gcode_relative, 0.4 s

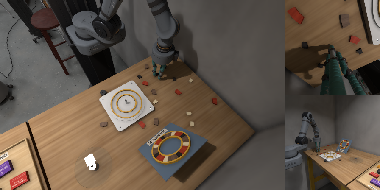R 457 195 26, 0 0 -100, 22 -98 0, 26. Base. Camera 785 -159 681, -37 28 -89, 57 82 2

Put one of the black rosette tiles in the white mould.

G91 G1 X6.7 Y-37.6 Z48.8 A1.0 B-0.4 C1.9 S21.8
